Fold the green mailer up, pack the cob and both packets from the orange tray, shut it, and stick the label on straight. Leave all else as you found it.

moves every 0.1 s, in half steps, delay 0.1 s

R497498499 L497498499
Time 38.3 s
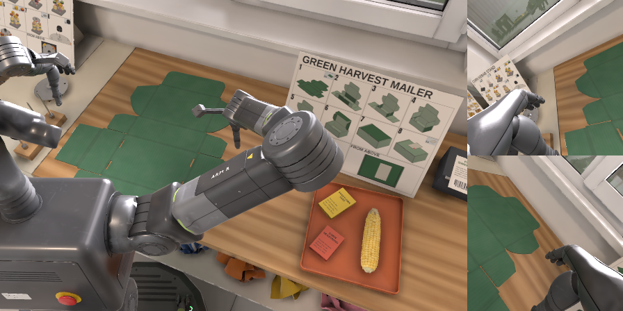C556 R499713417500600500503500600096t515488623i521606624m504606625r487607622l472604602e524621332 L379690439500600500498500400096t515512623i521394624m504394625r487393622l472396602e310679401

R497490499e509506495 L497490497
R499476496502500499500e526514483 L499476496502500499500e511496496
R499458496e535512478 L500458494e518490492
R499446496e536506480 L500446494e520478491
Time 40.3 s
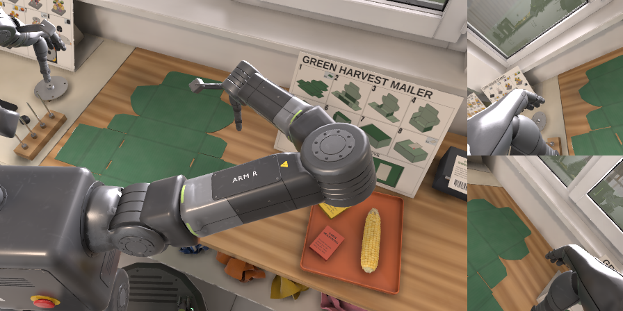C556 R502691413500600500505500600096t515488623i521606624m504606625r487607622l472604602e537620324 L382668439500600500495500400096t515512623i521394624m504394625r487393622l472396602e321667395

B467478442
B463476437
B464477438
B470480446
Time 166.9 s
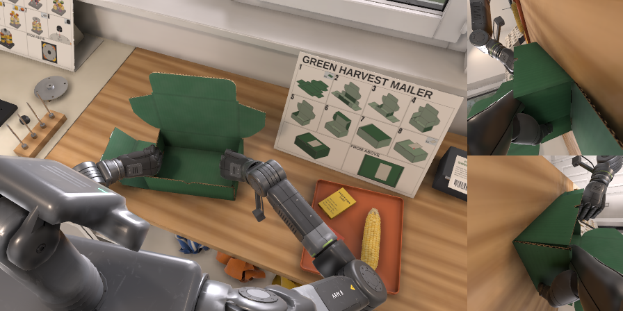C556 R499736400518573566402509516012t513536623i521564625m504563624r488563621l473563610e558703303 L439729409519543588402501520000t516458624i517447625m506455562r490457556l478458551e343702329

Rt502480501i500515501m500515501r500513501l500513500
Rt501488501i500508501m500508501r500510500l500512500
hold
hold
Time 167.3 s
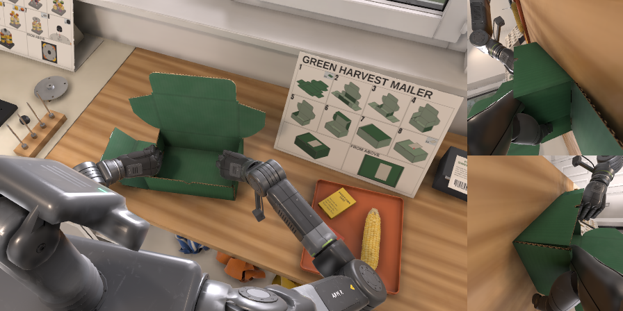C556 R499737400518573566402509516047t515516624i521578626m504578625r488576622l473577610e558703303 L439729409518543588402501520000t516458624i517447625m506455562r490457556l478458551e343702329

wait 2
R509522500
R504510500507498501500
R502500499508498507500
R501490502510500515500
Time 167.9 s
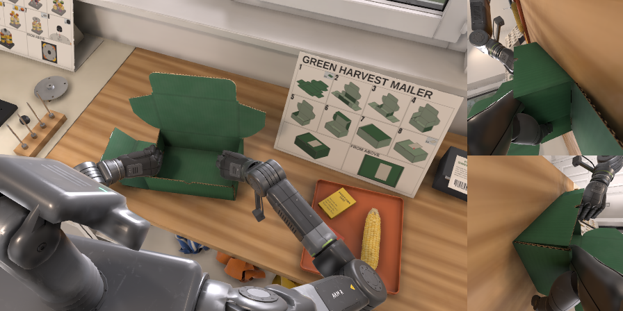C556 R499736399518573566402509517050t515514624i521579626m504579625r488580622l473582610e558703303 L439729409518543588402501520000t515458624i517447625m506455562r490457556l478458551e343702329

R502478499502500517500
R503468496486500512500
R501452497474500507500
R498436501466500505500
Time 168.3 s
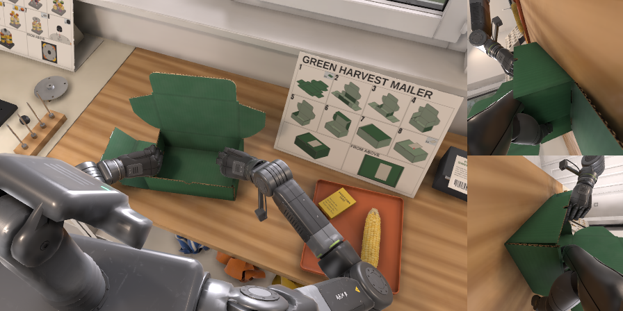C556 R499733399511574566401500517050t515514624i521579626m504579625r488580622l473582610e560701302 L439729409519543588402501520000t515458624i517447625m506455562r490457556l478458551e343702329

R496430500464500506500
R496440497464500506500
R490462494464498506500
R481480494464498506500
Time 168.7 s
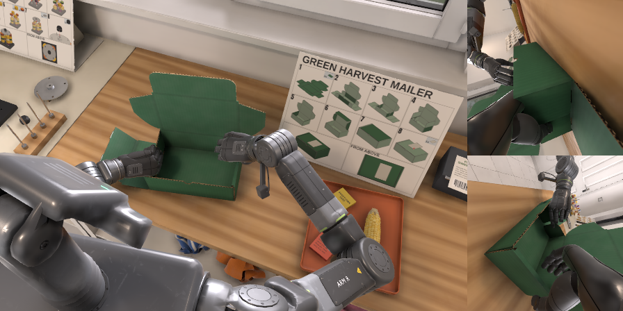C556 R499720397507589544401499517050t515514624i521579626m504579625r488580622l473582610e561694313 L439729409519543588402501521000t515458624i517447625m506455562r490457556l478458551e343702329

R462496493463500504500
R437506493463500504500
R420518495466500505500
R417534502469502505500
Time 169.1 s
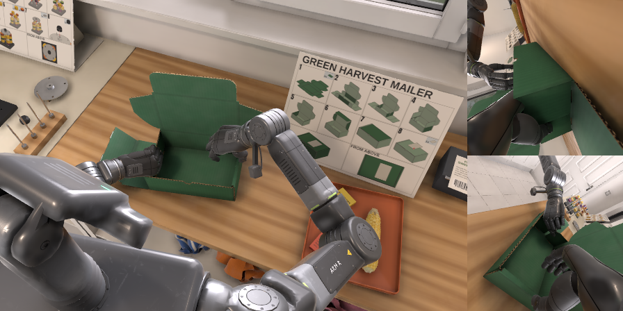C556 R491718395503598520401500516050t515514624i521579626m504579625r488580622l473582610e554691323 L439729409519543588402501521000t515458624i517447625m506455562r490457556l478458551e343702329

R431554503475504504500
R459572499485504501500
R480578497494504501500 L496514502507502501500
R492570498496502502500
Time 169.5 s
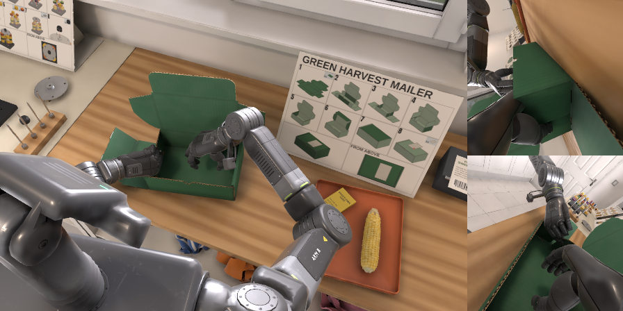C556 R477729395500600501402500518050t515514624i521579626m504579625r488580622l473582610e543695330 L439729409519543588402501521000t515458624i517447625m506455562r490457556l478458551e343702329

R498554501498502501500
R499542503
R501528502
Ri499501500m500501500
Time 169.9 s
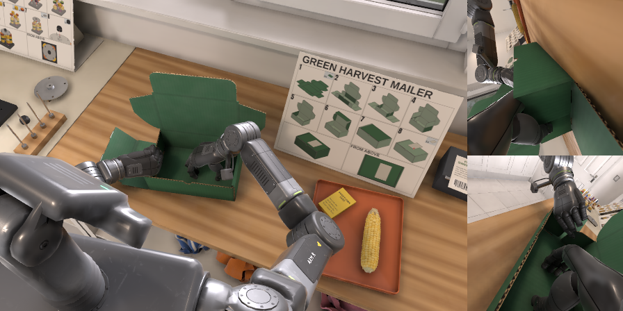C556 R475740394499600500402499520050t515513624i522578626m504579625r488580622l473582610e540699328 L439729409519543588402501521000t515458624i517447625m506455562r490457556l478458551e343702329

Ri499502500
Rt500502500
hold
Lt502480491i504523488
Rt499503501i498503500 Lt501500500i500501500
Lt500501500i500499500
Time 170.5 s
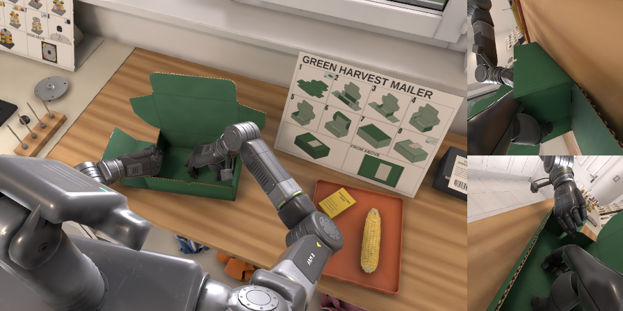C556 R475740394499600500402499520050t515513624i522578625m504579625r488580622l473582610e540699328 L439729409519543588402501521000t516459624i517447625m506455562r490457556l478458551e343702329

Lt500501500i500498500
Rt499503500 L497514504t500501499i500498499
Lt500501499i500498499
Ri500502500 Lt500509499i499492500m500501504r500501504l500501503
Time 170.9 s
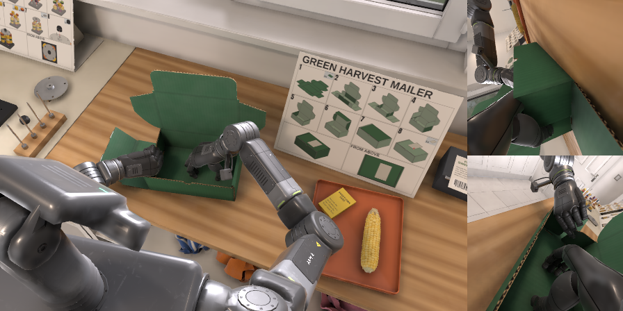C556 R475740394500600500402500520051t515513625i520579625m504579625r488580622l473582610e540699329 L439729408519542589402501521000t515461624i517444625m506455562r490457556l478458551e343702329

Rm499501501 Lt500516500i499487501
Rt499504500 Lt500513500i499489500m500501508r500502507l501502506
Li499494500m500500505l500501503
Rt498504500 Lm500500503r500499503
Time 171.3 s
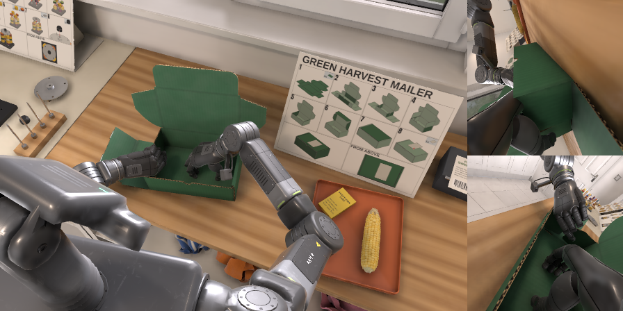C556 R475740395500600500402500520051t515513625i520579625m504579625r488580622l473582610e540699328 L439729408519542588402501521016t515475624i516432625m507456569r490459562l479460556e342702329

Lm500500502r500500502l500500502
Rt498505500i501502501 L498502505498498501500m500500502r500500502
L501480506483494502500m500500502r500501502
L504460507472492504500t500499501m500500502l500500501
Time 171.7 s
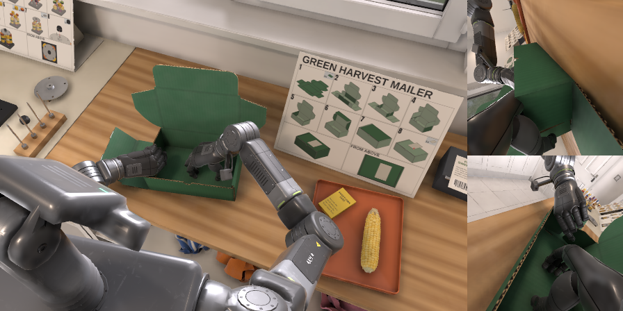C556 R475740395500600500402500520051t516513625i521579625m504579625r488580622l473582610e540699328 L438729408518546587402500520018t515476624i515431625m507456572r490459565l478460558e342701330

Rm500502501 L506452506467494506500m500500502l500500501
L505458504463496507500
L503464505463498507500
Rt497506499 L502466504462500505500l501501501
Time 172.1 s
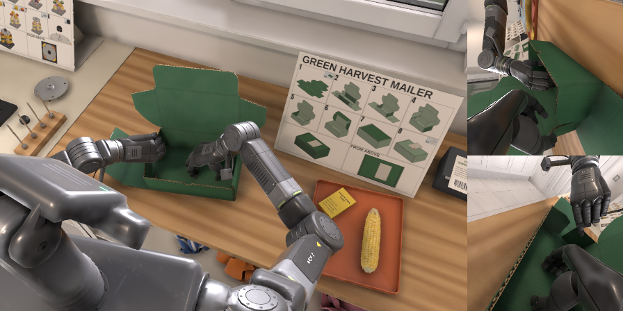C556 R475740395499600500402499520051t516513625i521579626m504579625r488580622l473582610e540699328 L439721409512567574401500516017t515475625i515431625m507456574r490460566l478460559e344696339

L503470501460500506500
L502472499461500503500
Rt496506500 L502470499460502501500
Ri500502500 L493468499461502499500
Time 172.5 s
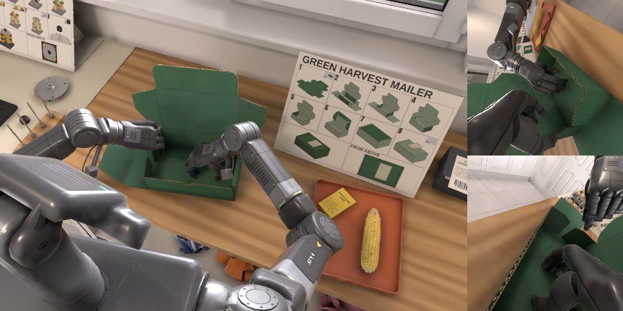C556 R475740395499600500402499520050t516514624i521579626m504579625r488580622l473582610e540699328 L439715408509585552401501516017t515475625i515431625m507456574r490460566l479461560e347690349

L483464498461502499500
L470464496461502496500
L460466497462502493500
Rt496505499 L445480500464502488500
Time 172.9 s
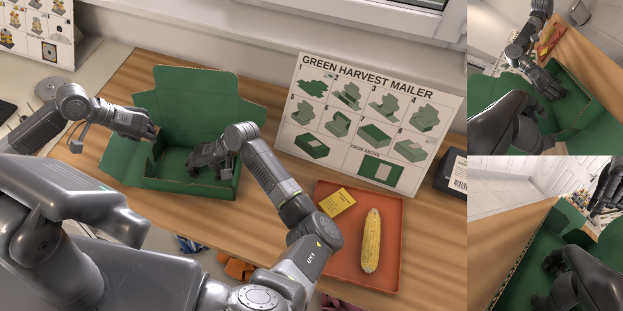C556 R475740395499600500402499520050t516515625i521580626m504580625r488580622l473582610e540699328 L434708406511596526402507517017t515475625i515431625m507456574r490460566l479461560e348685354

Rm500501500 L433494502466504480500
L420510504472504474500
L406520507477504469500
L397528510480506467500
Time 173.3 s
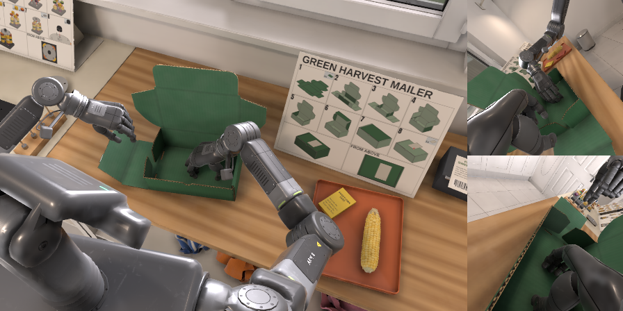C556 R475740395499600500402499520050t515514624i521580625m504580625r488580622l473582610e540699328 L422707405524597506404523516017t515475625i515431625m507456574r490460566l479461560e343684350

L395536511484504466500
Rt496505500i499502500 L419532510488502473500
L462518505493502488500
hold
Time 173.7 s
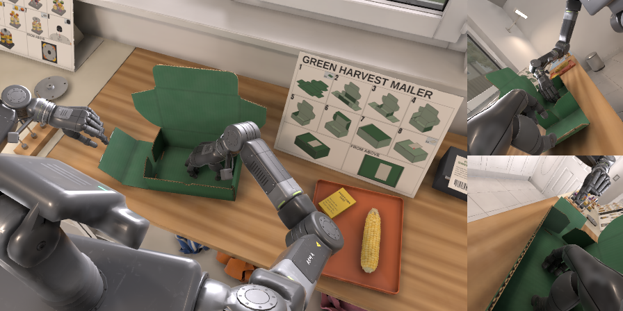C556 R475740395499600500402499520050t515514624i521579625m504579625r488580622l473582610e540699328 L401713407547588493413547514017t515475625i515431625m507456574r490460566l479461560e339686344

R504524498
Rt496505500m500501501 L504502503
L502502504500500500500
R502524499500500500500
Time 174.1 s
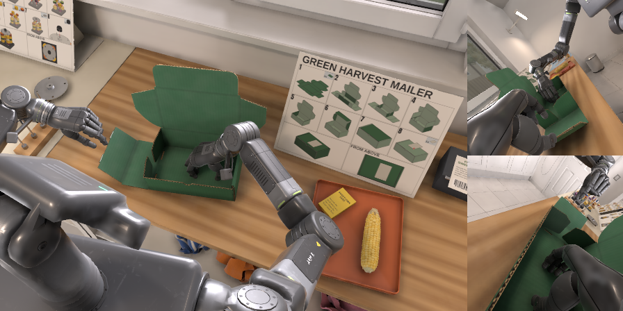C556 R475740395500600500402500520050t515514624i521579625m504579625r488580622l473582610e540699328 L401714407547588493413547514017t515475625i515431625m507456574r490460566l479461560e340687344

hold
R504524498 L503500501
Lt499501500i500498501m500500502
Rt496506500 Lt499509501i500489502m499499512r499500504l500500501
Ri500502501 Lt499522501i501481501m498491532r499499525l501502514
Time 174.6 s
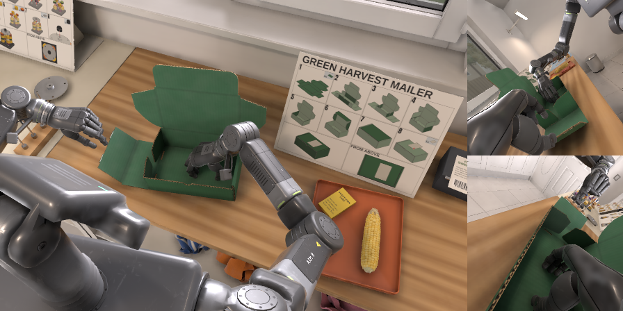C556 R475740395500600500402500520050t515514624i521579625m504579625r488580622l473582610e540699328 L401714407547588493413547514017t515475625i515430626m507457574r490460566l479461560e340687344

Rm500502502 Lt500531499i504471498m496462546r497474551l499490538
Lt501527497i503478498m497441536r495444549l493460546
Rm500503501 Li505485498m500449517r498437527l491439528
Ri500503500 Lm501476501l494447503
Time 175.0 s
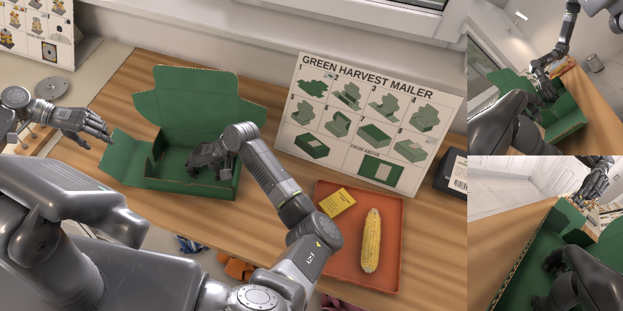C556 R475740395500600500402499520050t515514625i521579626m504579625r488580622l473582610e540699328 L401714407547588493413547514067t515501626i517404626m504434618r488448608l479459589e340687344

Rt496506499 Li502498499m501491499r502483498l499472492
Lt500501500l501490495
Rt496506499
Rm500503501
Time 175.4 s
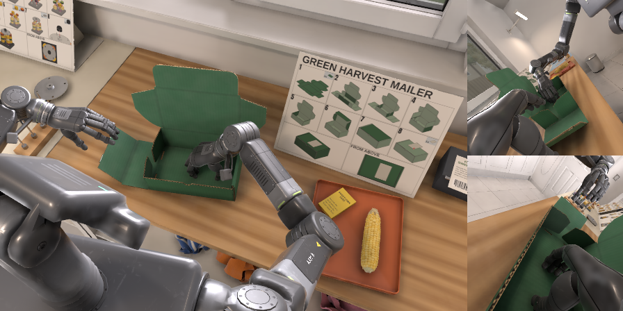C556 R475740395500600500402499520050t515514625i521579625m504579625r488580622l473582610e540699328 L401714407547588493413547514096t515512623i521398625m504395625r487394622l472400605e340687344

hold
L504514503498500496500t500495501i500503500m500506500r500505500l500505503
L508538502497500486500t500489501i500508499m500512500r500511500l500509505
L514552501498502483500t500488501i500507499m500513500r500511500l500509504
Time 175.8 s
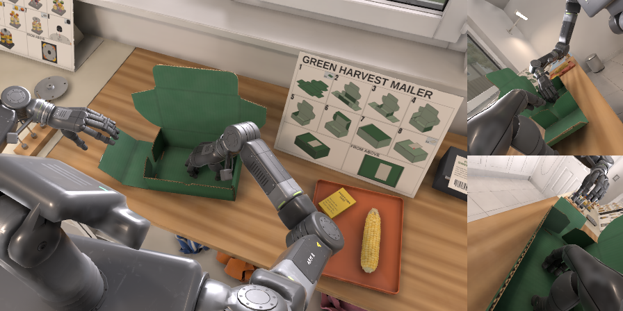C556 R475740395499600500402499520050t515514624i521579625m504579625r488580622l473582610e540699328 L401714407547588493413548514096t515512623i521399626m504394625r488394622l472396602e340687344

L517550502t500487500i500505498m500513500r500511500l500510504
L521540500t500488500i500507499m500512500r500512500l500508503
L521530500t500488500i500512500m500512500r500512500l500511502
L516520500t500488500i500513500m500512500r500512500l501513500
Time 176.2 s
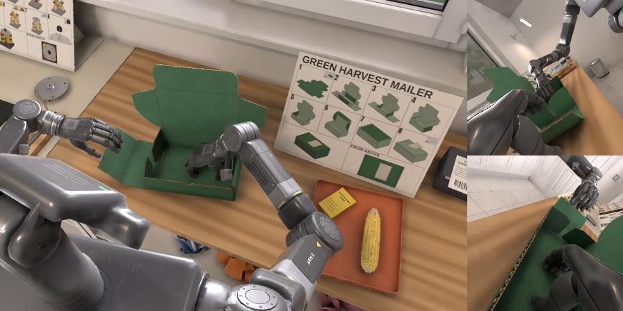C556 R475740395499600500402499520050t515514624i521579625m504579625r488580622l473582610e540699328 L405724407554584491418555514068t515494624i521410625m504413625r488410622l472410609e345693344

Lt500499500i500501500m500500501r500506500l500506500
Lt500489499i500505500m500502500r500506500l500503500
Lt499500500i500502500m500503500r500502500l500502500
Lt500497500i500505500m500506500r500504500
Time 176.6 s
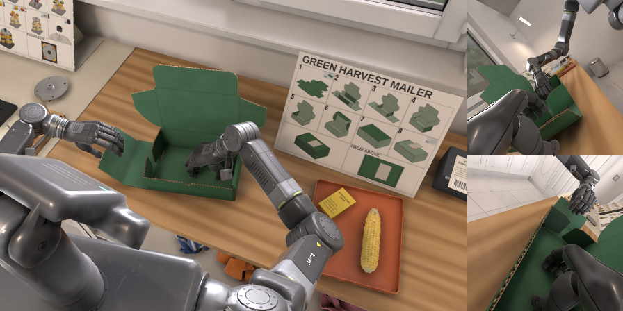C556 R475740395499600500402499520050t515514624i521579625m504579625r488580622l473582610e540699328 L407727407554584491417555514051t515485624i521419625m504419626r488421622l472420610e346694344

Lt500495500i500503500m500502500
Lt502478496i500511499m500504499
Lt500497500i500504500m500505500r500504500l500504500
Ri501502500 Lt500499501i500504500m500505500r500505500
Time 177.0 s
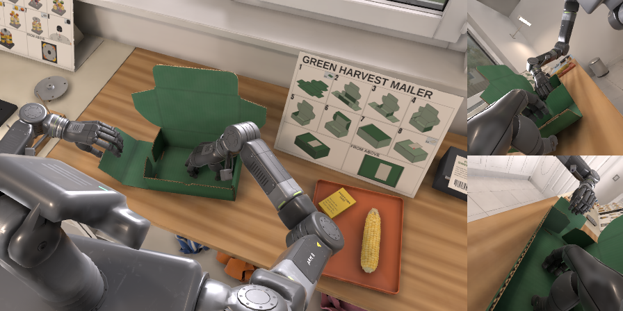C556 R475740395499600500402499520050t515514624i521579625m504579625r488580622l473582610e540699328 L407727407554584491417555514034t515475624i521427625m504425625r488425622l473423609e346694344

Lt499502502i500503501m500504501r500505500l500505500
Lm500505500r500505500l500505500
Rt495506500 Lt500496500i500505500m500505500r500505500l500505500
Lt500495500i500506500m500506500r500505500l500505500
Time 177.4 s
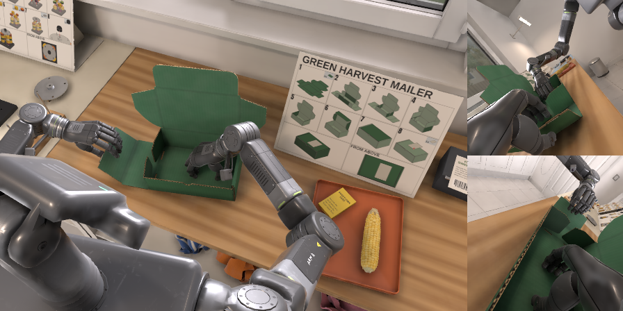C556 R475740395499600500402499521050t515514624i521580625m504579625r488580622l473582610e540699328 L407727407554584491417555514026t515473625i521432626m504431626r488431622l472429609e346694344

Ri500501501 Lt500495500i500506500m500505500r500506500l500505500
Lt500495500i500506500m500506500r500505500l500505500
Rt495506499 Lt500495500i500506500m500506500r500506500l500505500
Lt500495500i500506500m500506500r500506500l500505500
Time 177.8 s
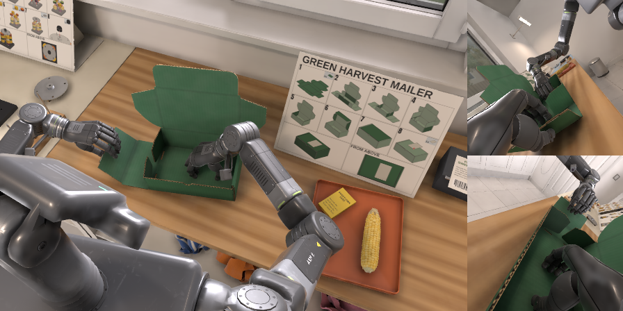C556 R475740395500600500402499521050t515514625i521579626m504579625r488580622l473582610e540699328 L407727407554584491417555514013t515467625i521439626m504438626r488438622l472435609e346694344

Lt500495500i500506500m500506500r500506500l500506500
Lt500495500i500507500m500506500r500506500l500506500
Ri499502500 Lt500494499m500505499r500505500l500506500
Rt498504500 Lt500490496i500506497m500503498r500507500l501508500
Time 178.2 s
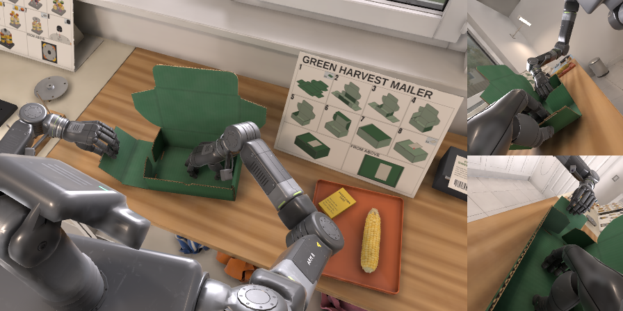C556 R475740395499600500402499520049t513515624i521579626m504579625r488580622l473582610e540699328 L407727407554584491417555514002t515462625i521445626m504445626r488445622l472441609e346694344

Lt503474488i499513493m500506496
Rt499503500 Lt505461477i498520489m501509494r501507497
L507492501500500509500t506459475i498521489m501510494r501509496l501503499
Rt500503500 L521478500502500524500t506460476i498521489m501510495r501509495
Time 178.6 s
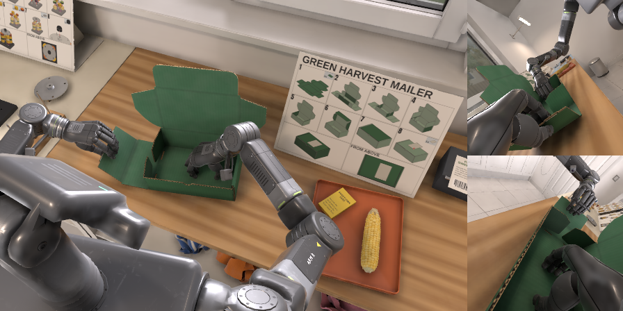C556 R475740395499600501402499520048t513516624i521579626m504579625r488580622l473582610e540699328 L407727407554584491418555515000t515460624i521448625m504448625r487448623l472449610e346694344

Rt500502500i499502500 L530466500503498535500e479466511
L533462498504498537500e482462517
Rt501502500 L536462499504498537500m501509495
L539464497505498538500
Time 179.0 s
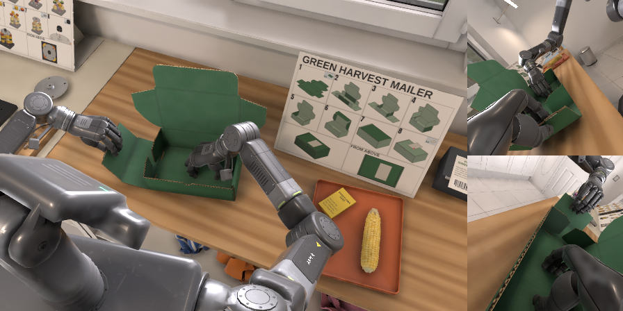C556 R475740395499600501402499520048t513516624i521579625m504579625r488580622l473582610e540699328 L411722406535593494408536517000t515460624i521449625m504448625r486449622l472450610e343688346

L541468496505498538500
Rt501501501m500504501 L544470497506498536500
L548470497506498536500
Rt502501501m499504501 L550470496505498538500
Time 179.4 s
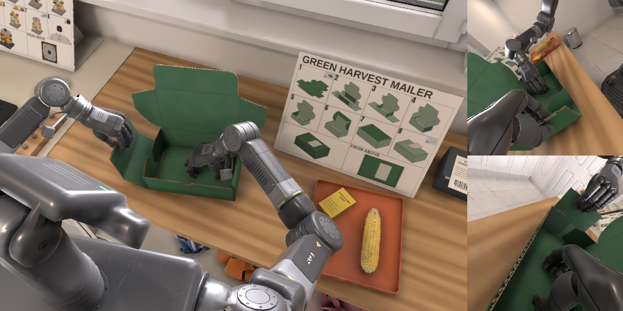C556 R475740395499600501402499520049t514515624i521579625m504579625r488580622l473582610e540699328 L418715405508600499402508518000t515460624i521449625m505448625r486449622l472450610e346683353

Ri500501500 L554474496505496538500
Rt502500500 L556480495506496536500r503510495
L556484495506498536500
Rt502500500 L556488495506498537500
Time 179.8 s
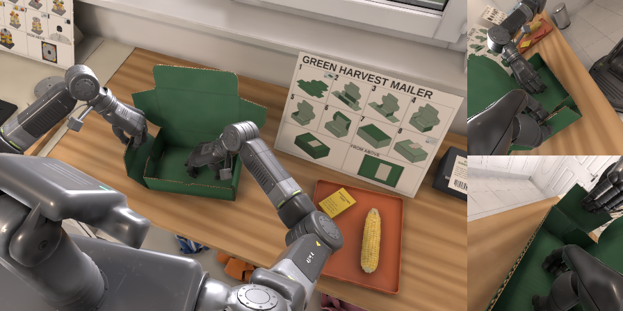C556 R475740395500600501402500520049t514515625i521580625m504580625r488580622l473582610e540699328 L428710403481598503403481517000t516460624i521449625m505448625r487449622l472450610e356679363

Rt503500500 L546492496504498529500
L524494498503498514500i498520490m499508496r501509495l500503499
hold
Rt503499501
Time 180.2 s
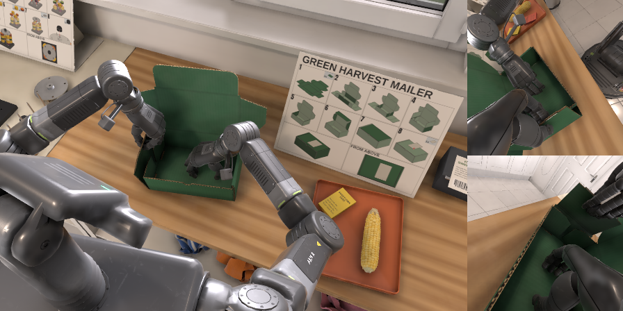C556 R475740395499600501402499520049t514515624i521580625m504580625r488580622l473582610e540699328 L435709402462592506409461516000t516460624i521449625m505448625r488449622l472450610e368676371

hold
Rt503499501
L497500504501498497500t502478490i498510495m501504498r501505498l501501500
L491500505501498493500t500499500i499500500m501500500r500500501l500499500
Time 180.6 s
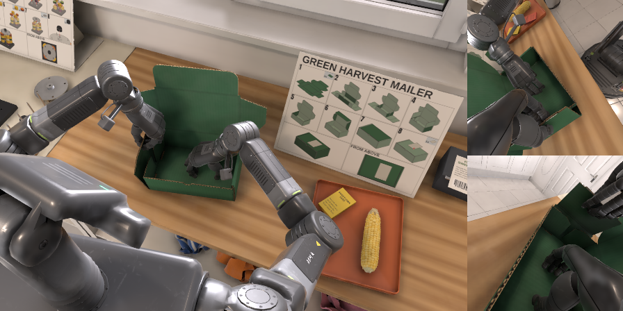C556 R475740395500600501402499520049t514515624i521580625m504580625r488580622l473582610e540699328 L435709402462592507409461516000t516460624i522449625m503448625r487449622l472450609e368676371

Rm500503501 L485500506499498489500t500501500i500499500m500499500r500499500
Rt504498501 L482502505499498489500t500501500i501498500m499498500r500498499
Ri500500501 L475504504498500483500t500501500i501498500m499498500r500497500l500498500
L462508505496500471500t500501499i501497500m500497500r500497500l499497500
